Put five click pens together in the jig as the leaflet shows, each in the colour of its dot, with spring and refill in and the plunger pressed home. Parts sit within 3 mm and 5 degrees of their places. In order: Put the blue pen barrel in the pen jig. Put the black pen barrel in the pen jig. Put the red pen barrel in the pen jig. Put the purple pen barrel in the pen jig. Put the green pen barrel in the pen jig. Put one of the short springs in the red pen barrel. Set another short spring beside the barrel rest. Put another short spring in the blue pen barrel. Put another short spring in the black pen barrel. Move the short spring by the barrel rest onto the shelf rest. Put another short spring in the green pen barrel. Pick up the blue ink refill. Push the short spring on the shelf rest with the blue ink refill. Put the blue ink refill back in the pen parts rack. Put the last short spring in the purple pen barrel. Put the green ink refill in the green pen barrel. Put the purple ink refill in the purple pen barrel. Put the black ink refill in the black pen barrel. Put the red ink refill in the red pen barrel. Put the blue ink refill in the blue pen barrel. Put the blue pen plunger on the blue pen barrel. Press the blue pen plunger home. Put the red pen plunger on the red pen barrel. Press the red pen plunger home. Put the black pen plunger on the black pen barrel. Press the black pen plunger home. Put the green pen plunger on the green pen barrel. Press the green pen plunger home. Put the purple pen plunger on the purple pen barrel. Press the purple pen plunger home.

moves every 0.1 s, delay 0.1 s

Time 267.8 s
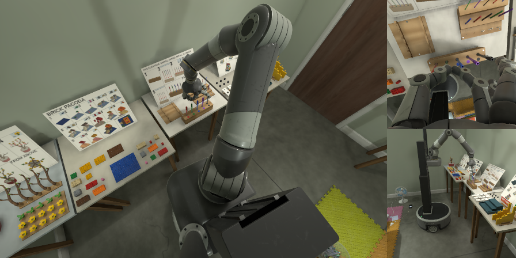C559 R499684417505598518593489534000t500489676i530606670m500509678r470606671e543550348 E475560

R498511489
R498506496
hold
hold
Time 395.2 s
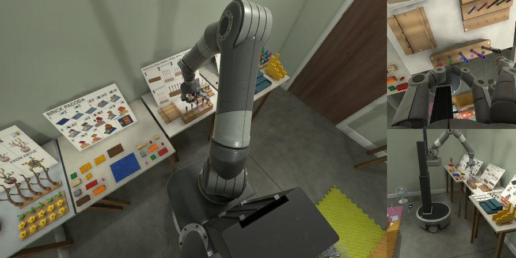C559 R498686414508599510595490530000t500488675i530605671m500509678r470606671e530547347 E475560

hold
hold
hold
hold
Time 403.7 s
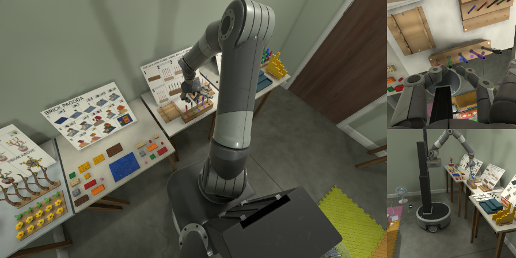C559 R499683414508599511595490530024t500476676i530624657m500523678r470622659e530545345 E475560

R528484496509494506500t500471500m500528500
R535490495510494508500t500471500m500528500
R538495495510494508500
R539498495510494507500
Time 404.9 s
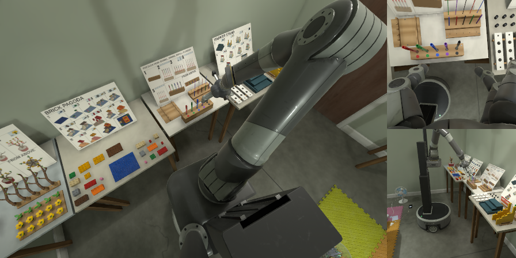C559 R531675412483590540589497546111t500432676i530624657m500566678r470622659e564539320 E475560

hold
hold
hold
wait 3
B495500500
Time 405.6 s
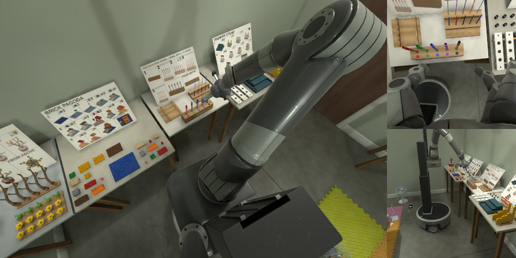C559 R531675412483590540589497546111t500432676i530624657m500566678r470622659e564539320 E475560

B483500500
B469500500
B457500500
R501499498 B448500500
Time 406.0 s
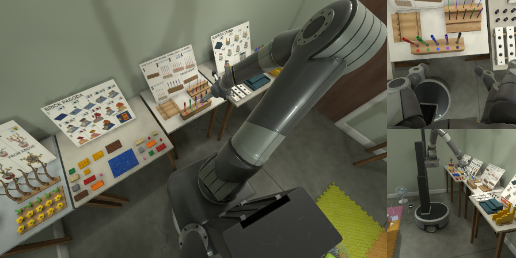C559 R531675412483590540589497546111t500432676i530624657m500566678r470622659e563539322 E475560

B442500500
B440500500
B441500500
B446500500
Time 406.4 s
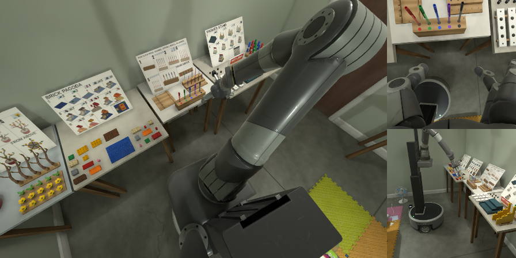C559 R531675412483590540589497546111t500432676i530624657m500566678r470622659e563539324 E475560

B455500500
B466500500
B479500500
hold
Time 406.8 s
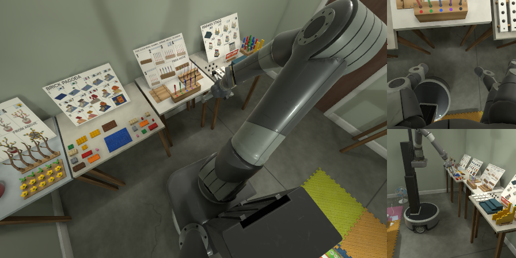C559 R531674412483590540589497546111t500432676i530624657m500566678r470622659e564539322 E475560

hold
hold
hold
hold
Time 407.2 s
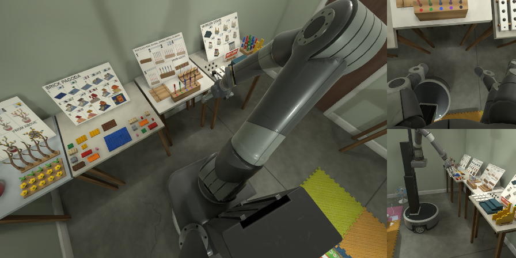C559 R531675411483590540589497546111t500432676i530624657m500566678r470622659e565539320 E475560

hold
hold
hold
hold
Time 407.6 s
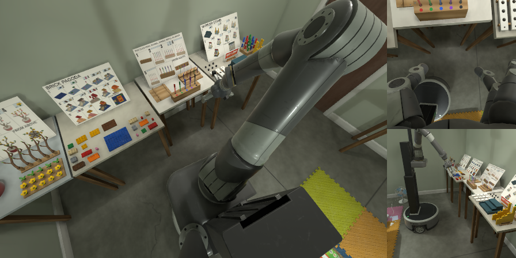C559 R531675412483590540589497546111t500432676i530624657m500566678r470622659e564539320 E475560

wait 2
R499500500501500500500
R494500502504500502500
R487500505508499505500
R483501507512498507500
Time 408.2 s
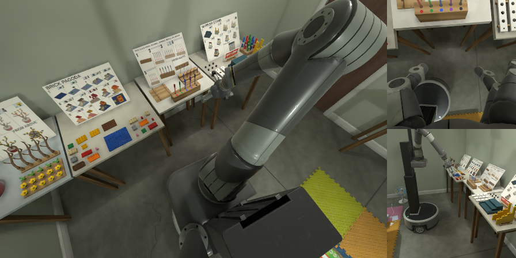C559 R530675412482589542589497545111t500432676i530624657m500566678r470622659e564539320 E475560

R480501508514498508500
R478501508515498508500
R477501508515498508500
R477500508515498509500
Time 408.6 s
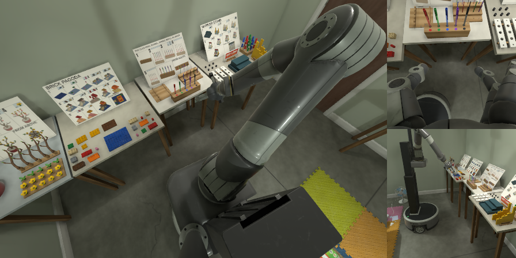C559 R522674416471577558588497548111t500432676i530624657m500566678r470622659e568542322 E475560

R479500508514499508500
R482500507513499507500
R483501506511499507500
R486501505509499506500
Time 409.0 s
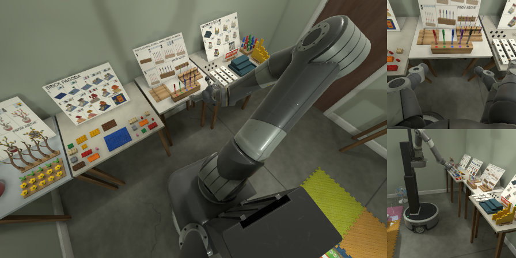C559 R512674420462560571587497549111t500432676i530624657m500566678r470622659e573549328 E475560

R490500505508499504500
R494499503505499502500
hold
hold
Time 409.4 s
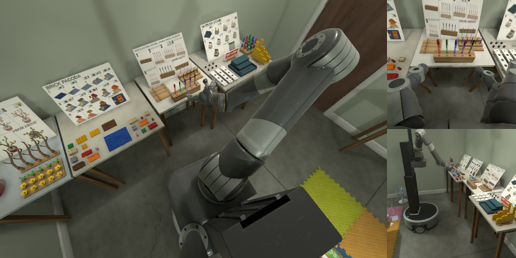C559 R507674422458549576587497550111t500432676i530624657m500566678r470622659e578556332 E475560

hold
hold
R499502500
R500505500e498503501
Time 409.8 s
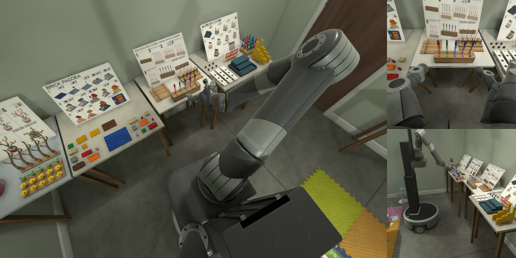C559 R507673422458549576587497550111t500432676i530624657m500566678r470622659e578556332 E475560

R500508500e497507500
R500511500e499511499
R500514499e500514499
R500517500e500517500
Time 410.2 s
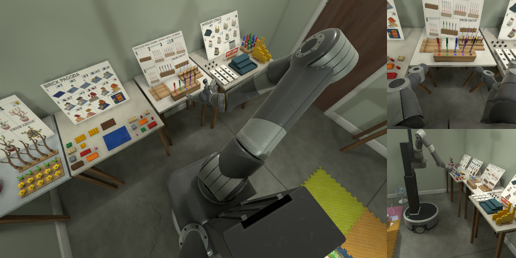C559 R507674422458549576586497550111t500432676i530624657m500566678r470622659e577555333 E475560

R500520500e500520500
R500522500e501522501
R500525500e502524503
R501524500e501523503
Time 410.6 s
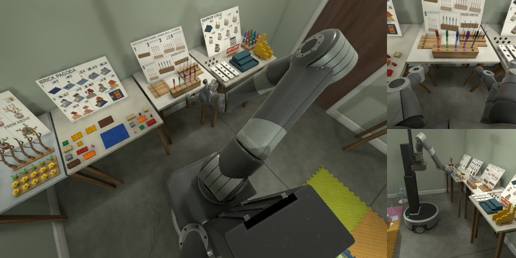C559 R507674422458549576586497550111t500432676i530624657m500566678r470622659e578556333 E475560

R500520500e500520500
R500519500e500520500
R500519499e499519500
R500519500e499519500
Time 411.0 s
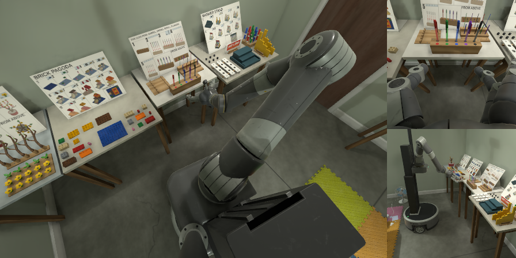C559 R508675422458549576587497550111t500432676i530624657m500566678r470622659e578557334 E475560

R500520500e500520500
R500521500e500521500
R500521500e500521500
R500520500e500520500
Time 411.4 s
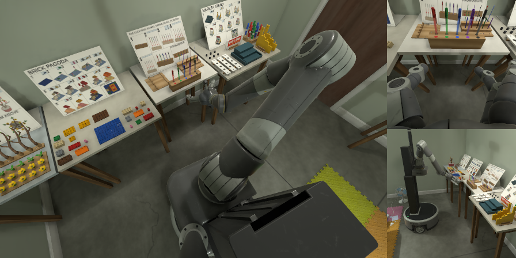C559 R507675422458549576587497550111t500432676i530624657m500566678r470622659e578557334 E475560

R500519500e500519500
R500519500e500519500
R499518500e499519500
R500519500e499519499
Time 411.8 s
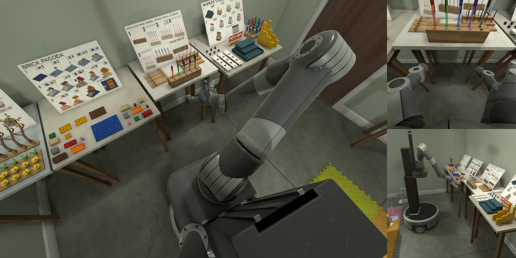C559 R507675422458549576587497550111t500432676i530624657m500566678r470622659e578557334 E475560

R500521500e500521500
R500521500e500521500
R500520500e500520499
R500521499e500521500
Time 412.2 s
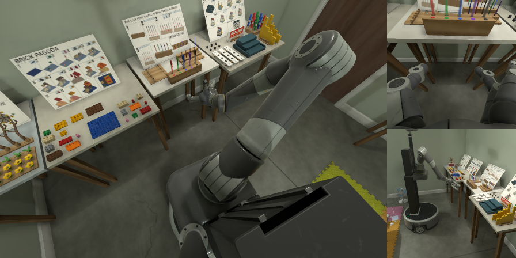C559 R507675422458549576587497550111t500432676i530624657m500566678r470622659e578557334 E475560

R500521499e500521500
R500520500e500520500
R500519500e499519500
R500520500e500520500
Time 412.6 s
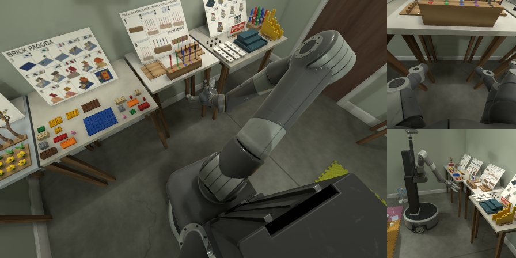C559 R507675422458549576587497550111t500432676i530624657m500566678r470622659e578557334 E475560

R500520500e500520500
R500519500e500519500
R500518500e500518500
R500518500e500518500
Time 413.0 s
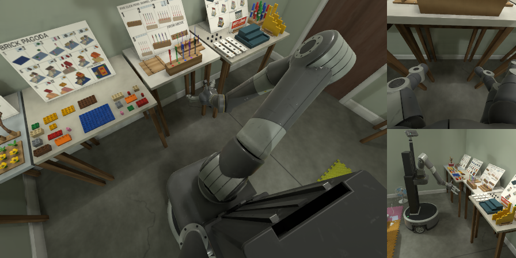C559 R507675422458549576586497550111t500432676i530624657m500566678r470622659e578557334 E475560

R500519500e500519500
R500519500e500519499
R500520500e500520500
R500520500e500520500
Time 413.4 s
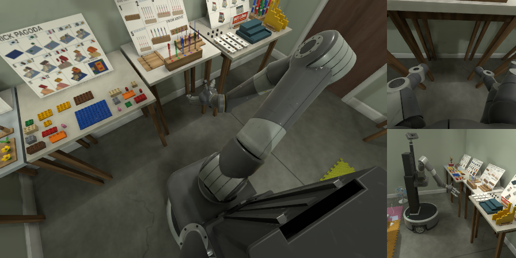C559 R507675422458549576586497550111t500432676i530624657m500566678r470622659e578557334 E475560

R500520500e499520500
R500521500e500521500
R500520500e500521500
R500520500e500520500
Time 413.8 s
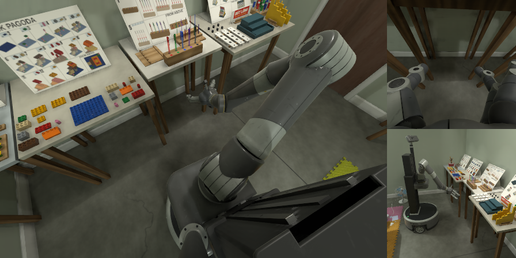C559 R507675422458549576586497550111t500432676i530624657m500566678r470622659e578556334 E475560

R500519500e499519500
R500520500e500520500
R500519500e500519499
R500517500e499517498
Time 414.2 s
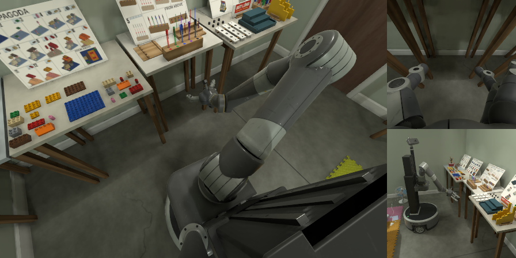C559 R507675422458549576586497550111t500432676i530624657m500566678r470622659e578556334 E475560

R500514500e498514496
R500510499e499511497
R500507499e500507499
R500504500e500504501
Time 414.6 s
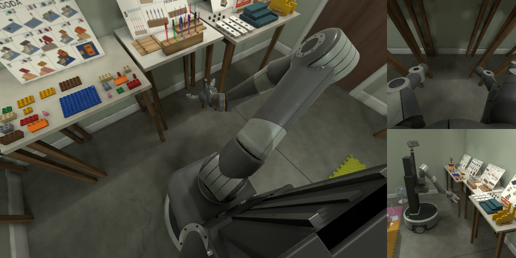C559 R507673422458549576587497550111t500432676i530624657m500566678r470622659e577556332 E475560

Re500502501
hold
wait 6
R497513506499500500500
R493527513498500499500
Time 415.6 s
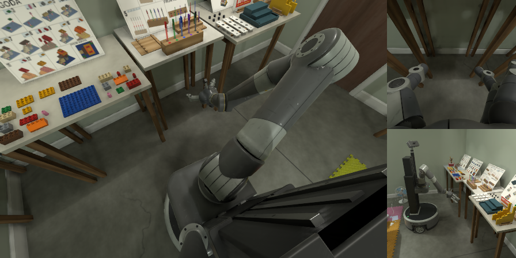C559 R507673422458549576587497550111t500432676i530624657m500566678r470622659e577556333 E475560

R491536519497500498500
R490537521496499497500
R490540521496499497500
R491543521496500498500
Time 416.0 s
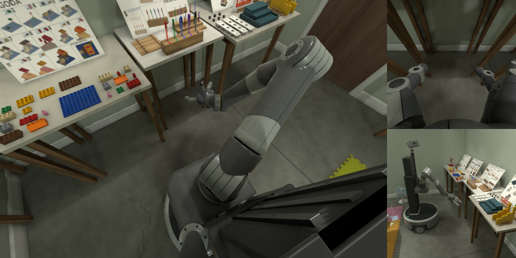C559 R504688429458553574586497551111t500432676i530624657m500566678r470622659e575567345 E475560

R491543520496500498500
R489541520496500497500e479528527
R488539521496500497500e475526526
R487539521496500497500e476528524
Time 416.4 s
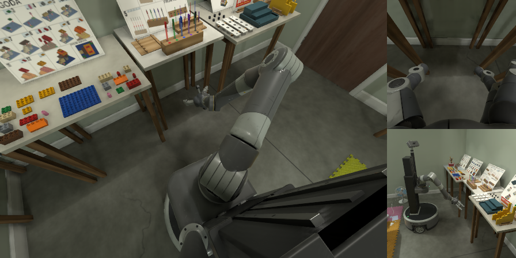C559 R499707438459558570585497552111t500432676i530624657m500566678r470622659e569582357 E475560

R487539522497500497500
R487539524497500497500
R489538524496500497500
R491537522496500497500
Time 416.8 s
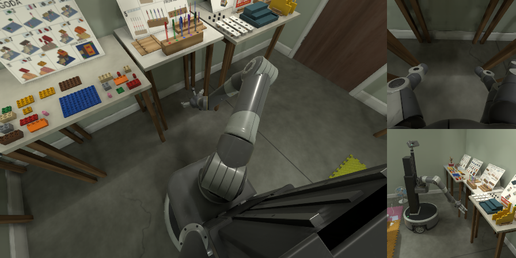C559 R494725448461564566585497553111t500432676i530624657m500566678r470622659e560597366 E475560

R492534519497500498500
R493530516497500498500
R493525512498500498500
R494519508499500498500
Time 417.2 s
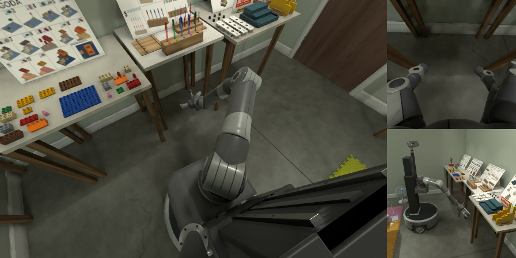C559 R490740457462568562584498554111t500432676i530624657m500566678r470622659e553611371 E475560

R497511504
hold
R500499501500501500500
hold
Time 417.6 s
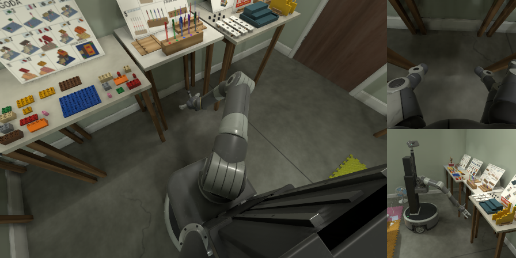C559 R488746459463570562584497554111t500432676i530624657m500566678r470622659e550616372 E475560

hold
hold
hold
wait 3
R504489489498501499500
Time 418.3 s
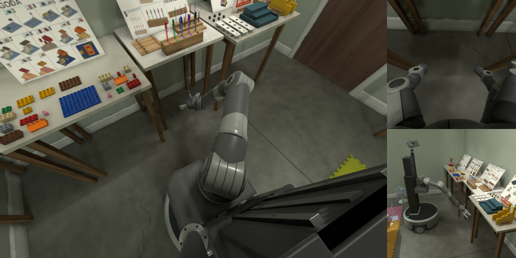C559 R488746459463570562584497553111t500432676i530624657m500566678r470622659e549616372 E475560

R509478478496501498500
R514469473495502497500
R518466471494502496500
R519462472493502496500
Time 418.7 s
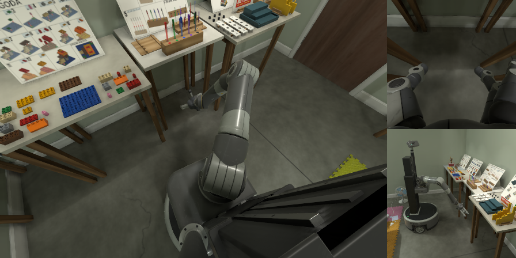C559 R493736450467574559586497551111t500432676i530624657m500566678r470622659e549602371 E475560

R520461473493503496500
R521460476492503495500
R520459478491503495500
R519458481490504494500
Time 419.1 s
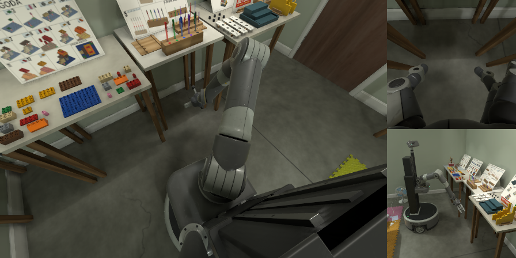C559 R502719439475582552588496548111t500432676i530624657m500566678r470622659e547577365 E475560

R518457484489504493500
R517454488487505492500
R518454490486506491500e468461473
R516454493486505491500e471469476
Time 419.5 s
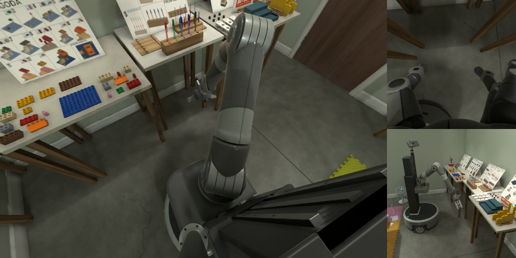C559 R510700432487591539591495542111t500432676i530624657m500566678r470622659e537556354 E475560

R517457495485505491500e474478481
R513461498487505492500e478486487
R510467500489505493500e483492492
R508473501490504494500e487496496
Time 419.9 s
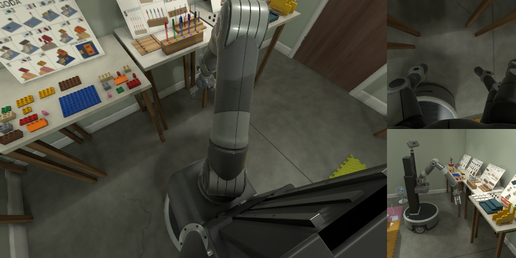C559 R517682429500597522593492536111t500432676i530624657m500566678r470622659e527545345 E475560

R506479501492503495500e490499499
R503488501495502496500e494500500
R502495500e498501501
Re499501501
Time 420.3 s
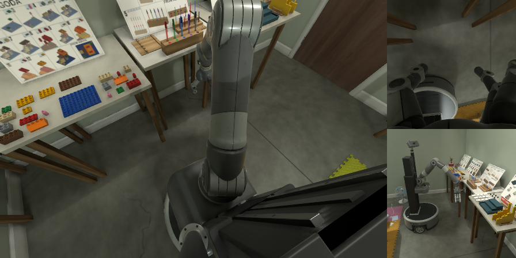C559 R519675429506599513594489533111t500432676i530624657m500566678r470622659e523544343 E475560

R500500500
hold
R500499500
R500495500e500495500
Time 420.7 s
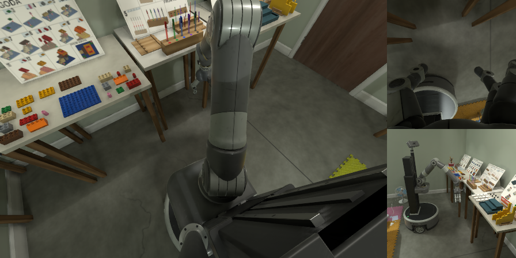C559 R519675429507599513594489533111t500432676i530624657m500566678r470622659e523544343 E475560

R500491500e500491500
R500489500e500488501
R500487500e500486501
R500483500e500483500
